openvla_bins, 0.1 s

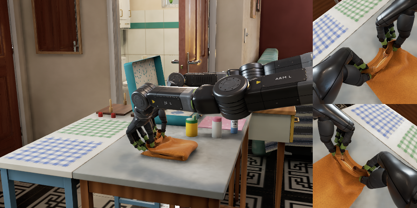R 13 120 1361, 20 97 -11, -98 21 6, 3, tips 15 38 125, 22 55 126, 4 56 125, -13 49 122, -28 51 109. L -27 145 1266, 38 88 30, 71 -7 -70, 1, tips 15 -33 125, 21 -50 125, 4 -49 126, -13 -48 122, -28 -51 110. Base. Camera 460, -2 -98 -22

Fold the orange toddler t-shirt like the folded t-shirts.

128 128 128 128 128 128 18 128 127 128 127 129 128 128 129 128 128 129 128 128 131 128 128 128 128 128 128 128 18 129 129 128 128 125 129 128 127 127 129 126 129 128 128 128 128 128 128
